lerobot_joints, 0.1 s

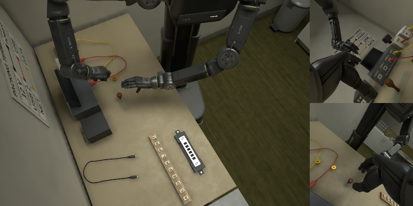R joints 20 105 -70 103 -47 63 49, 193 -465 232, -9 -3 -100, -32 95 0, 37, tips 13 14 105, 20 64 105, 5 64 105, -9 34 55, -18 33 50. L joints 38 -13 -112 61 -134 -20 168, 219 -334 144, 5 -74 -67, 20 67 -72, 81, tips 13 10 103, 18 -89 104, 3 -90 105, -11 -90 102, -24 -88 86. Torso joints 869. Base. Camera 806 -312 1198, -41 7 -91, 16 99 1
{"right_j1.pos": 19.7, "right_j2.pos": 104.7, "right_j3.pos": -69.5, "right_j4.pos": 103.4, "right_j5.pos": -47.1, "right_j6.pos": 63.4, "right_j7.pos": 48.5, "right_grip.pos": 46, "right_thumb_x.pos": 12.6, "right_thumb_y.pos": 14.4, "right_thumb_z.pos": 104.7, "right_index_x.pos": 19.7, "right_index_y.pos": 64.2, "right_index_z.pos": 105.1, "right_middle_x.pos": 5.2, "right_middle_y.pos": 64.3, "right_middle_z.pos": 105.4, "right_ring_x.pos": -8.8, "right_ring_y.pos": 33.8, "right_ring_z.pos": 55.3, "right_little_x.pos": -18.0, "right_little_y.pos": 33.0, "right_little_z.pos": 50.1, "left_j1.pos": 38.2, "left_j2.pos": -13.0, "left_j3.pos": -112.5, "left_j4.pos": 60.7, "left_j5.pos": -133.5, "left_j6.pos": -20.3, "left_j7.pos": 168.3, "left_grip.pos": 100, "left_thumb_x.pos": 12.6, "left_thumb_y.pos": 10.4, "left_thumb_z.pos": 103.3, "left_index_x.pos": 17.7, "left_index_y.pos": -89.0, "left_index_z.pos": 104.3, "left_middle_x.pos": 3.3, "left_middle_y.pos": -89.5, "left_middle_z.pos": 105.2, "left_ring_x.pos": -10.5, "left_ring_y.pos": -90.1, "left_ring_z.pos": 102.1, "left_little_x.pos": -23.7, "left_little_y.pos": -87.9, "left_little_z.pos": 85.7, "t1.pos": 869.3, "forward.pos": 0.0, "left.pos": 0.0, "turn_left.pos": 0.0}

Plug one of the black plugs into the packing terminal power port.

{"right_j1.pos": 20.8, "right_j2.pos": 102.1, "right_j3.pos": -67.3, "right_j4.pos": 100.5, "right_j5.pos": -42.5, "right_j6.pos": 61.5, "right_j7.pos": 56.9, "right_grip.pos": 47, "right_thumb_x.pos": 13.1, "right_thumb_y.pos": 14.8, "right_thumb_z.pos": 104.3, "right_index_x.pos": 19.7, "right_index_y.pos": 64.3, "right_index_z.pos": 105.1, "right_middle_x.pos": 5.2, "right_middle_y.pos": 64.1, "right_middle_z.pos": 104.8, "right_ring_x.pos": -8.8, "right_ring_y.pos": 33.8, "right_ring_z.pos": 55.4, "right_little_x.pos": -17.8, "right_little_y.pos": 33.2, "right_little_z.pos": 49.4, "left_j1.pos": 38.2, "left_j2.pos": -13.0, "left_j3.pos": -112.5, "left_j4.pos": 60.7, "left_j5.pos": -133.5, "left_j6.pos": -20.3, "left_j7.pos": 168.3, "left_grip.pos": 100, "left_thumb_x.pos": 12.6, "left_thumb_y.pos": 10.3, "left_thumb_z.pos": 103.3, "left_index_x.pos": 17.8, "left_index_y.pos": -89.0, "left_index_z.pos": 104.3, "left_middle_x.pos": 3.3, "left_middle_y.pos": -89.5, "left_middle_z.pos": 105.3, "left_ring_x.pos": -10.6, "left_ring_y.pos": -90.1, "left_ring_z.pos": 102.1, "left_little_x.pos": -23.7, "left_little_y.pos": -87.8, "left_little_z.pos": 85.8, "t1.pos": 869.4, "forward.pos": 0.2, "left.pos": 0.0, "turn_left.pos": 0.0}
